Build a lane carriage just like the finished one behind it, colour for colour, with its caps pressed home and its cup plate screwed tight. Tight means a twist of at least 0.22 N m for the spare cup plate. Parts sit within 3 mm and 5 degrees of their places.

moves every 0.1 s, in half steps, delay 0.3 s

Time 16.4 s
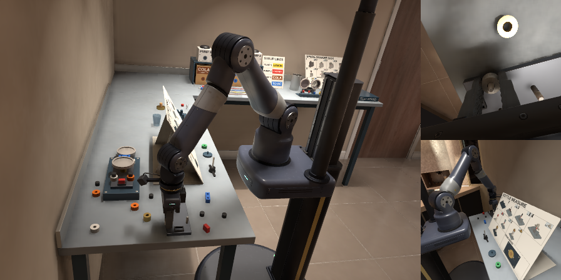C525 R485666442500600500481500598025e520536472

hold
R501496502
R501490502
R501478502
R501466502
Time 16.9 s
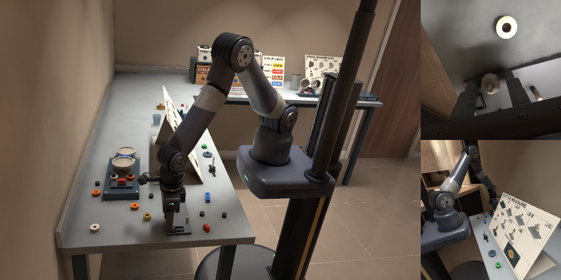C525 R485666442500600500481500598042e520536472

R501462502
R503470501
R503480501
hold
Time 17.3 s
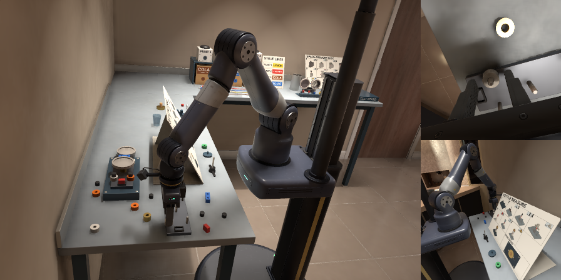C525 R485661442500600500481500598042e522534473

hold
hold
R494498507
R485498512
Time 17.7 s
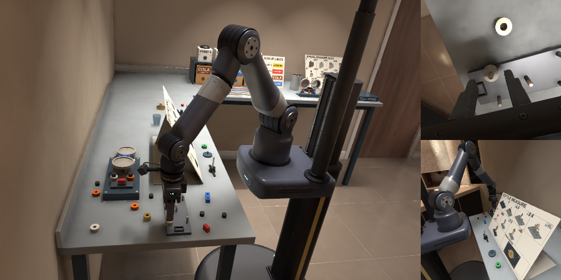C525 R485658442500600500481500598042e524531475

R473496519
R462496525
R449498534
R439498542
R435496543
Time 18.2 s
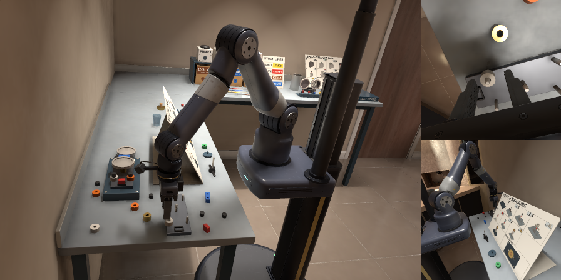C525 R482657444500600500481500598042e522531476

R434494542
R438498540
R446506537
R459518528
